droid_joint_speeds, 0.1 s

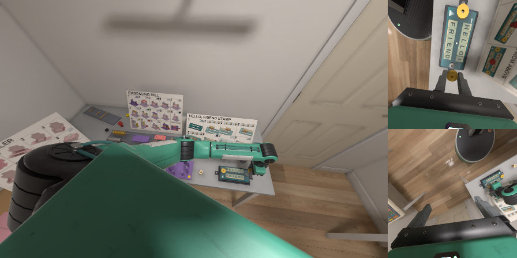R joints 47 77 -24 127 -83 114 -134, 406 -413 494, 0 0 -100, 0 100 0, 110. L joints 43 -2 -71 73 40 -92 -3, 512 -119 104, -1 0 -100, 93 36 -1, 26. Torso joints 843. Base. Head 29 52. Camera 121 33 827, 54 30 -78, 48 -88 0

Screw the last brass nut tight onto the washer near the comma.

[0.00, 0.00, 0.00, 0.00, 0.00, 0.00, 0.00, 0.00, 0.00, -0.01, 0.00, -0.03, 0.00, 0.02, -0.01, 1.00, 0.000, 0.000, 0.000, 0.00, 0.00, 0.00]
